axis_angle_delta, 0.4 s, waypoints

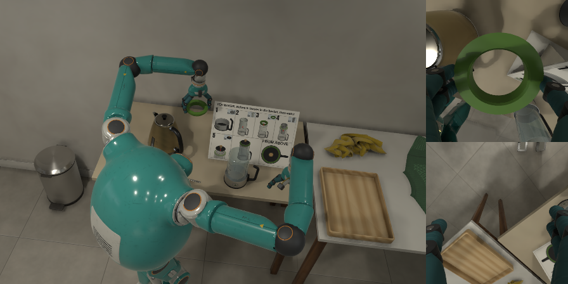R 340 -381 336, 0 0 -100, 0 100 0, 126, tips 0 -75 146, 12 74 147, -12 74 147. L 474 248 273, 2 4 -100, 88 -47 -1, 101, tips 0 62 146, 12 -57 147, -12 -56 147. Base. Camera -496 -711 1469, 52 45 -72, 71 -70 7

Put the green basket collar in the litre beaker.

right position: 0.0 0.0 0.0
left position: -0.6 -14.9 -0.7; rotation: -0.13 -0.01 -0.99 1.8; gripper: 8.6; thumb: 0.0 -1.2 0.1; index: 0.0 1.1 0.1; middle: 0.0 0.9 0.1
base: 0.0 0.0 0.0
